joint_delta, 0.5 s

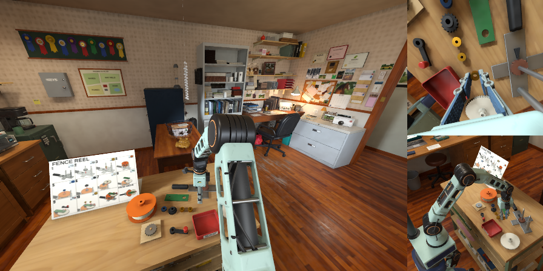R joints 21 34 11 99 -8 47 108, 525 -110 69, 0 0 -100, 91 -42 0, 23. Torso joints 330. Camera 5 98 682, 84 -37 -39, -40 -92 0

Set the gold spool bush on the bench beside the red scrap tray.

R494541492518489439509490
